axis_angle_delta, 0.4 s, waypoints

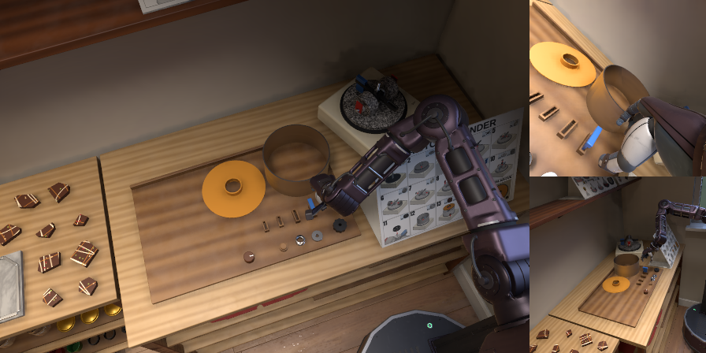R 298 -519 123, 0 1 -100, 10 -100 0, 32, tips 13 8 104, 12 70 105, 6 36 63, -8 34 55, -18 33 50. Base. Camera 477 -66 1156, -5 -47 -88, -97 22 -7

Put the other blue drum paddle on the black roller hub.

position: 0.1 0.4 -1.3; rotation: 0.09 0.01 -1.00 0.7; gripper: 3.3; thumb: 0.0 0.0 0.0; index: 0.0 0.0 0.0; middle: 0.0 0.0 -0.1; ring: 0.0 0.0 0.0; little: -0.1 0.0 0.1
base: 0.0 0.0 0.0
